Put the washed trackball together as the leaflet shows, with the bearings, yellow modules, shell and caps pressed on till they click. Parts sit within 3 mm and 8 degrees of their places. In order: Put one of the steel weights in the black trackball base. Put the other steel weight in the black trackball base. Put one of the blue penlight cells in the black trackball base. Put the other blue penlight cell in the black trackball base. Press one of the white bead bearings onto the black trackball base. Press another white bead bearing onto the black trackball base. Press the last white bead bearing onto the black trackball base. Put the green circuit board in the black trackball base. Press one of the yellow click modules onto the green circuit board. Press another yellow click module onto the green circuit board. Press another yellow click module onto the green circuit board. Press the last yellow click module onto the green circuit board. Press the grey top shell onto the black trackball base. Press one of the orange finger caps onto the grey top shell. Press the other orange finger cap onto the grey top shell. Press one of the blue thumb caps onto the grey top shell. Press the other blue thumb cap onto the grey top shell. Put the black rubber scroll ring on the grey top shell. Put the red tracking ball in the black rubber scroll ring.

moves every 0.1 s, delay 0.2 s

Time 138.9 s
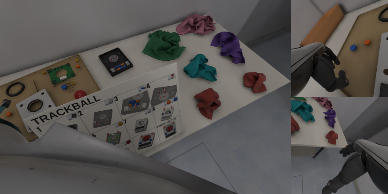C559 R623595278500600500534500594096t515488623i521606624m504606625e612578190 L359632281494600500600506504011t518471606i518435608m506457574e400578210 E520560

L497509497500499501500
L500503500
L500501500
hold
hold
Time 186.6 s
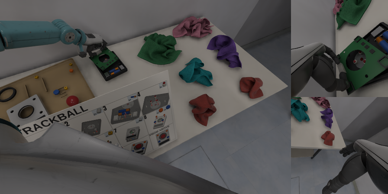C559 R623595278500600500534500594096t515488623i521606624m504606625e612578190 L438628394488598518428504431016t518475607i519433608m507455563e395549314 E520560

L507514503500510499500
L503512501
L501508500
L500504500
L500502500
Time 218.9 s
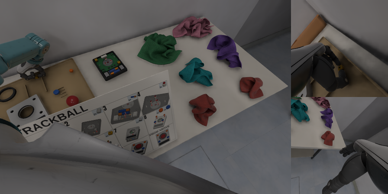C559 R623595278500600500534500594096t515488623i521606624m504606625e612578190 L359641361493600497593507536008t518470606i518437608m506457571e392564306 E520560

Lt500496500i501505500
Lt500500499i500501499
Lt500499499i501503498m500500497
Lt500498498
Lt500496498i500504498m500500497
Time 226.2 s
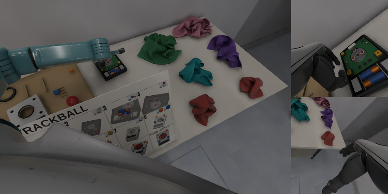C559 R623595278500600500534500594096t515488623i521606624m504606625e612578190 L442629371493600505563509423008t518470607i518437608m507457573e401565312 E520560

Lt500503504i499496506
Lt500513513i497483515
Lt501529517i496468516
Lt500533513i499465508
Lt499525505
Lt497515499i502490498
Lt498508498
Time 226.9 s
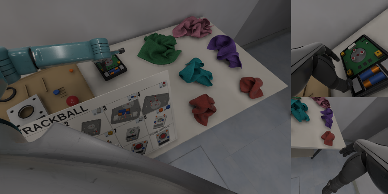C559 R623595278500600500534500594096t515488623i521606624m504606625e612578190 L442629371493600505563509423058t518501625i514400625m507457574e401565312 E520560

hold
Lt499502499
L500497500
L500493500500501500500
L500486500500504500500
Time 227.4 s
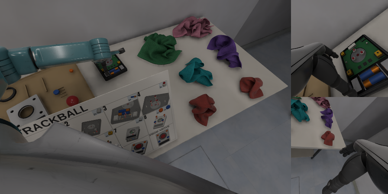C559 R623595278500600500534500594096t515488623i521606624m504606625e612578190 L442629371493600505563509423070t516512623i516396624m507457574e401565312 E520560

L500476500500509500500
L499474500500518499500t500489502i500507501
L499481500499528499500t500483502i500512501
L499490500499535499500t500484501i500511500
L499496500499539499500t500489500i500507499
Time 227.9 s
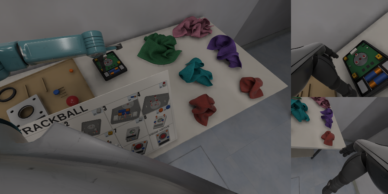C559 R623595278500600500534500594096t515488623i521606624m504606625e612578190 L442619371495600507547509412063t515507624i516401626m507457574e392558308 E520560

L499500500499542499500t500490499i500507499e475477480
L499501499499543499500t500487500i500512500
L499500500499540499500t500487500i500512500
L499500500499536499500t500489500i500512500
L499500501499532499500t500491500i500512500
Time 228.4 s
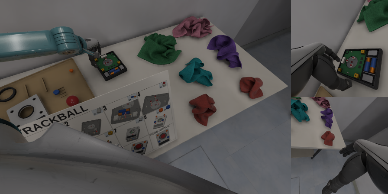C559 R623595278500600500534500594096t515488623i521606624m504606625e612578190 L442617371500600506475506403033t515486624i516418625m507457574e381548300 E520560

L500500501500528499500t500492500i500512500
L500500501500524500500t500501500i500502500e502496504
L500500501500516500500t500495499i500506499m500500498
L501499501500508499500t500497500i500503500m499500500
Lt500498500i500503500
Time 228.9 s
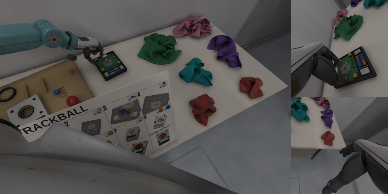C559 R623595278500600500534500594096t515488623i521606624m504606625e612578190 L442617371504600505430506429016t515476624i516432626m507457574e381545300 E520560

L500500499500501500500t500495499i500506499m500500499
Lt500501500i499500500m500499501
Lt500497499i500503499m500499500
Lt500500501i500497501m500500501
Li500498500
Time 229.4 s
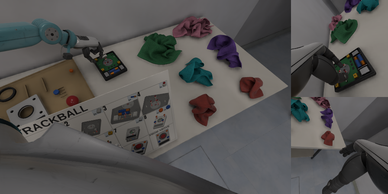C559 R623595278500600500534500594096t515488623i521606624m504606625e612578190 L442617371504600505427506432009t515471624i515438625m506456574e381545300 E520560

Le500507498
Le499512495
hold
Le500512496
Le501514496
Le501514496
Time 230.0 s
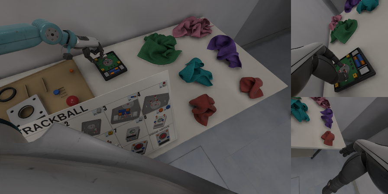C559 R623595278500600500534500594096t515488623i521606624m504606625e612578190 L442617371504600505427506432010t515471625i516435625m506457574e381550298 E520560

Le501514495
L500501500e502516495
Le503518495
Le504520494
Le506522494
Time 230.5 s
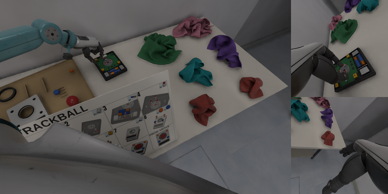C559 R623595278500600500534500594096t515488623i521606624m504606625e612578190 L442617371504600505427506432010t515471625i516435625m506457574e382559296 E520560

Le508524494
Le510526494
Le513527494
Le510519496
hold
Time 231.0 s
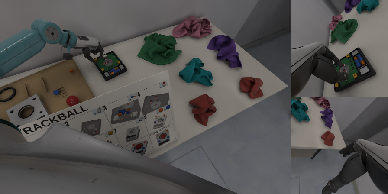C559 R623595278500600500534500594096t515488623i521606624m504606625e612578190 L442617371505600505427507432010t515471625i516435625m506457574e386572292 E520560

hold
hold
L500500497499501500500
L499500493
L497500482500503500500
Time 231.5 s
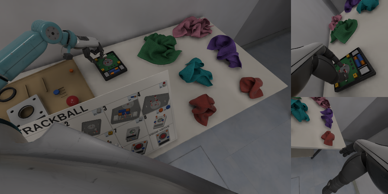C559 R623595278500600500534500594096t515488623i521606624m504606625e612578190 L442617371504600504427506432010t515471625i516435625m506457574e387573291 E520560

L494500470500505500500
L492500456500507500500e477487469
L490500446499508500500e480495458
L489504440499509500500e484500450
L488508439499509500500e489503446
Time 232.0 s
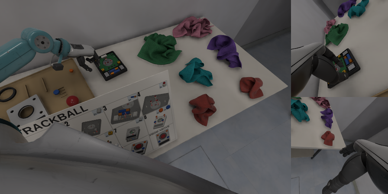C559 R623595278500600500534500594096t515488623i521606624m504606625e612578190 L439617352504600504420506440010t515471625i516435625m506457574e378569278 E520560

L489517442499509501500
L490525448499508501500
L492528461499506500500
L495526474499504500500
L497519487
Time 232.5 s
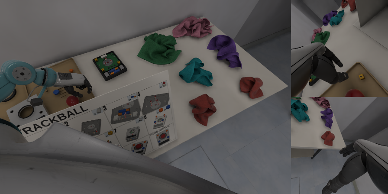C559 R623595278500600500534500594096t515488623i521606624m504606625e612578190 L433626324505600503413505452010t515471625i516435625m506457574e375571251 E520560

L499511495
hold
hold
hold
L500501499
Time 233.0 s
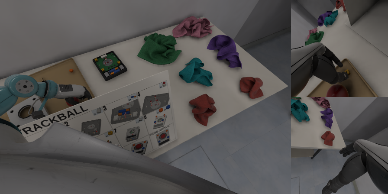C559 R623595278500600500534500594096t515488623i521606624m504606625e612578190 L432632321504600502412505453010t515471625i516435625m506457574e376572248 E520560

L499503498500499500500
L498504498500498500500
L499505499
L500505500
L500505501
L499505501
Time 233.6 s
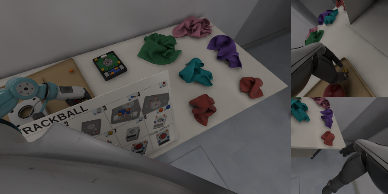C559 R623595278500600500534500594096t515488623i521606624m504606625e612578190 L432634320504600502413505452010t515471625i516435625m506457574e377573247 E520560

L500505500
L500505500
L500505500
L500505500
L500505500
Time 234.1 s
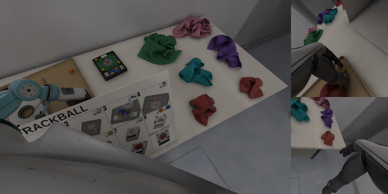C559 R623595278500600500534500594096t515488623i521606624m504606625e612578190 L432637320504600502413505452010t515471625i516435625m506457574e377574248 E520560

L500500500
hold
hold
hold
hold
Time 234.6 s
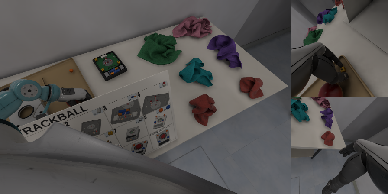C559 R623595278500600500534500594096t515488623i521606624m504606625e612578190 L432637320504600502413505452010t515471625i516435625m506457574e377574248 E520560

Lt500501499
hold
Lt500501500
Lt500496500i500502500
Li500503500
Lt500496500i500503500
Lt500497500i500504500
Lt500497500i500504500
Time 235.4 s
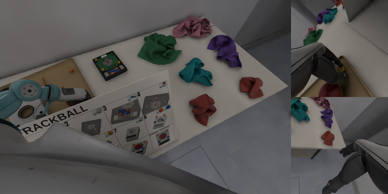C559 R623595278500600500534500594096t515488623i521606624m504606625e612578190 L432637320504600502413505452005t515468624i516438625m506457574e377574248 E520560

Lt500497500i500504500
Lt500501500i500501500
Lt500497499i501504499m500500499
Lt500493498i501507498m500500497
hold
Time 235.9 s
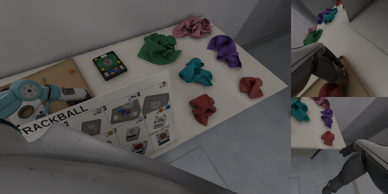C559 R623595278500600500534500594096t515488623i521606624m504606625e612578190 L432637320504600502413505452003t515467624i516441625m506457574e377574248 E520560

Lt501492498i501507498m500500497
Lm500500497
Lm500500497
Lm500500497
hold
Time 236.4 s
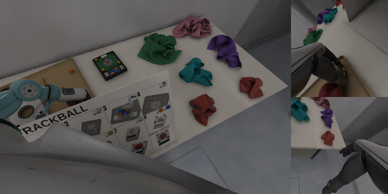C559 R623595278500600500534500594096t515488623i521606624m504606625e612578190 L432637320504600502413505452001t516465624i516442625m506456568e377574248 E520560

Lt500495499i500504499
Lt500499500i500501500m500500501
Lt500501500i500499500
Lt500502500i500499500
Lt500502500i500498500
Lt500502500i500498500
hold
Li499498500m500500502
Lt500501500
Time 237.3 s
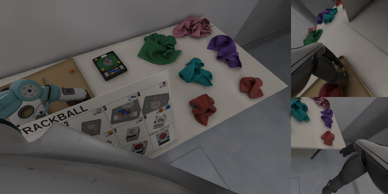C559 R623595278500600500534500594096t515488623i521606624m504606625e612578190 L432637320504600502413505452007t515469624i515438626m507456570e377574248 E520560

Lm500500502
Lt500496500i501505500m500500504
Lt500495500i501506500
Lt500495500i501506500
Lt500499499i500502499
Lt501495498i501506498m500500499
Lt500492497i501509497m500500497
hold
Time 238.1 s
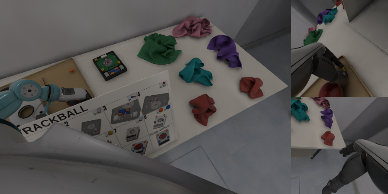C559 R623595278500600500534500594096t515488623i521606624m504606625e612578190 L432637320504600502413505452003t515467625i516441626m507456574e377574248 E520560

Lt500492498m500500497
Lt501492498m500500497
Lm500500497
Lm500500497
L500499500
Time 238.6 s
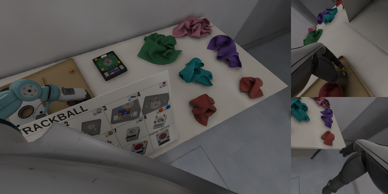C559 R623595278500600500534500594096t515488623i521606624m504606625e612578190 L432637320504600502413505452002t515466624i516442626m507456569e377574248 E520560

L500495500m500500497
L500488503
L502476510m500500497
L505466520
L508462534
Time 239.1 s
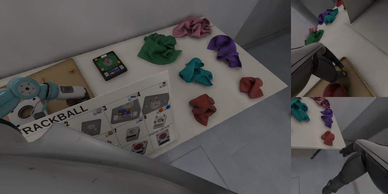C559 R623595278500600500534500594096t515488623i521606624m504606625e612578190 L432631322504600502413505452002t515466624i516442626m507456565e376573249 E520560

L511465547500500499500m500499498
L513476555
L513487557e505481562
L511494552
L509498546e521513537
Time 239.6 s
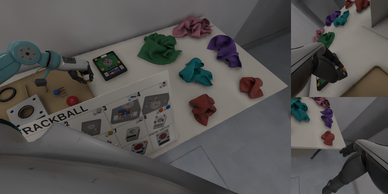C559 R623595278500600500534500594096t515488623i521606624m504606625e612578190 L438617346505600501412505452002t515466624i516442626m507455563e375565277 E520560

L511501547501499500500e535533533
L514501553501498500500e543532538
L516501558501497500500
L515504560500494500500
L514510559501492500500
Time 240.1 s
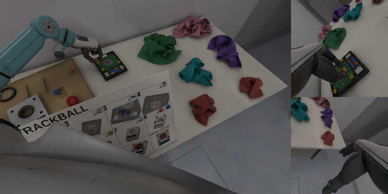C559 R623595278500600500534500594096t515488623i521606624m504606625e612578190 L444616374505600502414505449002t515466624i516442626m507455563e394576298 E520560

L513519554501492500500
L512525545501493501500
L509527532501494501500
L505524519502496501500
L501516508
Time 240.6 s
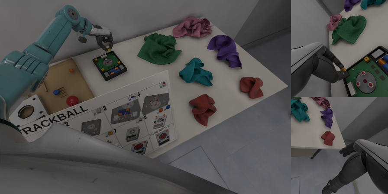C559 R623595278500600500534500594096t515488623i521606624m504606625e612577190 L451626400505600501421505439002t515466624i516442626m507455563e418573317 E520560

L500509503501499501500
hold
hold
hold
hold
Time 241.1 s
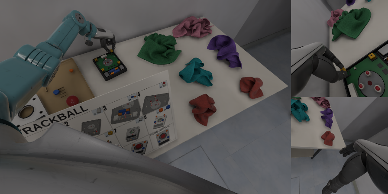C559 R623595278500600500534500594096t515488623i521606624m504606625e612578190 L451630402504600503422505437002t515466624i516442626m507455563e422573318 E520560

hold
L499500500501500499500
L499501499502502498500
L498502499504503497500
L498502500504504497500
L499503500503503498500
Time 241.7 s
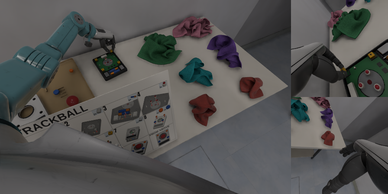C559 R623595278500600500534500594096t515488623i521606624m504606625e612578190 L451631402507600506421509439002t515466624i516442626m507455563e421574317 E520560

L500504499
L500504499
L500504500
L501504500
L500504500
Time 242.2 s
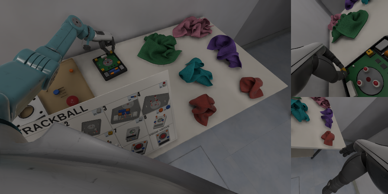C559 R623595278500600500534500594096t515488623i521606624m504606625e612578190 L450632402509599508420512442002t515466624i516442626m507455563e422575317 E520560

L500504500
L500504501
L500505500
L500505500
L499505499
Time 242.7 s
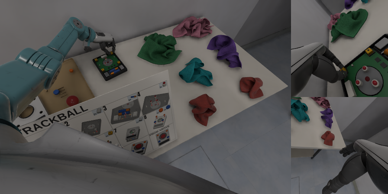C559 R623595278500600500534500594096t515488623i521606624m504606625e612578190 L451634402509599509420512442002t515466624i516442626m507455563e423574318 E520560

L499505499
hold
L499500500
hold
L499501500500500500500
hold
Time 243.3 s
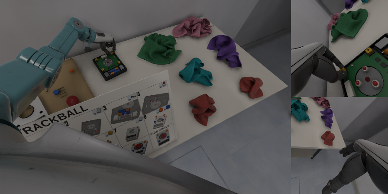C559 R623595278500600500534500594096t515488623i521606624m504606625e612578190 L451634403509599509420512442002t515466624i516442626m507455563e423574318 E520560

hold
hold
L499501499t501496499i501504499
Lt500499500i500499500
Lt500501500
L500501499t500502500i500499500
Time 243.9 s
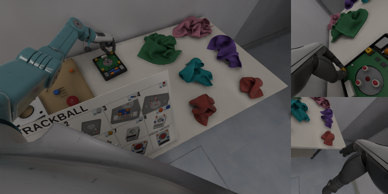C559 R623595278500600500534500594096t515488623i521606624m504606625e612578190 L450634402509599509420513442003t515466624i516441626m507455563e423574318 E520560

Lt500503500i500498500
Lt500503500i499498500
Lt500502500i499497500
Lt500501500
hold
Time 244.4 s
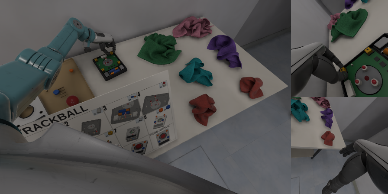C559 R623595278500600500534500594096t515488623i521606624m504606625e612578190 L450634402509599509420512442007t515469624i515439626m507455563e423575317 E520560

Li499498500
L500496500
L500487500
L502485502i500499500m500501503
L505490504i500500499m500501504
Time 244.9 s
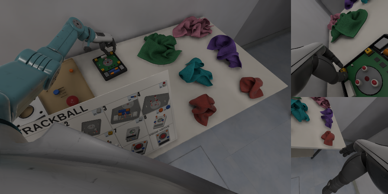C559 R623595278500600500534500594096t515488623i521606624m504606625e612578190 L450632402509599509420512442009t515469624i515436626m507455562e421575317 E520560

L508496505m500501508
L508500506i500501500
L505501504m499500503
L503500502m499500502
Lm500501503
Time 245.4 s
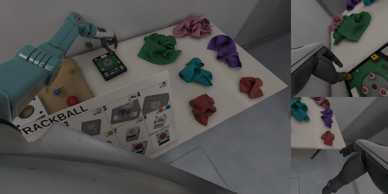C559 R623595278500600500534500594096t515488623i521606624m504606625e612578190 L454630404509599509420512442008t515469624i515436626m507456570e424573319 E520560

hold
Lm500500502
L500501500m500499501
L500504501m500499501
L500505502
L500505501
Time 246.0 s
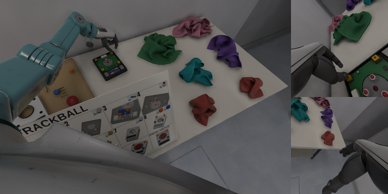C559 R623595278500600500534500594096t515488623i521606624m504606625e612578190 L454630405509599509420512442008t515469624i515437626m507457574e425572320 E520560

L500505500
L500506500
L500507500
Lt499501501
L500501501
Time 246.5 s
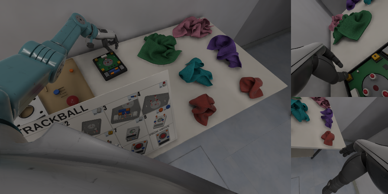C559 R623595278500600500534500594096t515488623i521606624m504606625e612578190 L454631406509599509420513442007t516469624i515437626m507456574e427571321 E520560

L500501500t498501501
Lt498501500
hold
Lt498501500
hold
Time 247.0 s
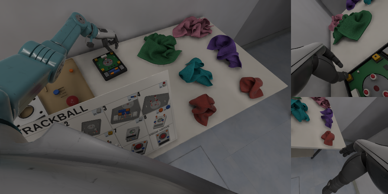C559 R623595278500600500534500594096t515488623i521606624m504606625e612578190 L454631405509599509420512442008t516469624i515437626m507456574e426571321 E520560

hold
L500498500
L500494499t498502500
L500490500t500501500
L500488499t501500500
L500491499t501499500
hold
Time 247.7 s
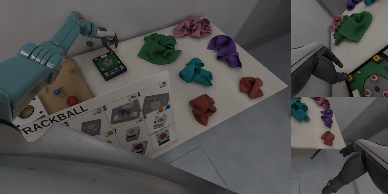C559 R623595278500600500534500594096t515488623i521606624m504606625e612578190 L454628405509599509420512442009t514471625i515437626m507456574e424572320 E520560

hold
hold
Lt500502500i500496501m499500502
Lt500513502i501485502m499499514
Lt500528502i503473502m498482538
Lt501534500i506466499m499451547
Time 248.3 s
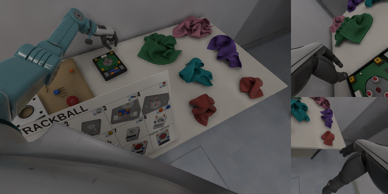C559 R623595278500600500534500594096t515488623i521606624m504606625e612578190 L454627405509599509420512442010t515471625i515434626m506457576e423572319 E520560

Lt501530496i505475497m501441533
Li506484496m502462513
Lm502479501
hold
Lm500494499
